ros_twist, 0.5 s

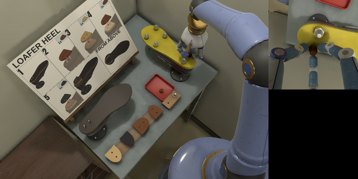R 428 -273 163, -1 -1 -100, 97 -25 -1, 23, tips 0 -20 147, 17 10 146, -17 10 147. Base. Camera 206 227 1008, 30 -26 -92, -74 -68 -5

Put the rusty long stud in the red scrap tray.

twist: {linear: {x: 0.000, y: 0.000, z: 0.000}, angular: {x: -0.02, y: -0.01, z: -2.00}}
gripper: {position: 0.023}
thumb: {thumb_x: 0.000, thumb_y: 0.000, thumb_z: 0.000}
index: {index_x: 0.000, index_y: 0.000, index_z: 0.000}
middle: {middle_x: 0.000, middle_y: 0.000, middle_z: 0.000}
cmd_vel: {linear: {x: 0.000, y: 0.000}, angular: {z: 0.000}}
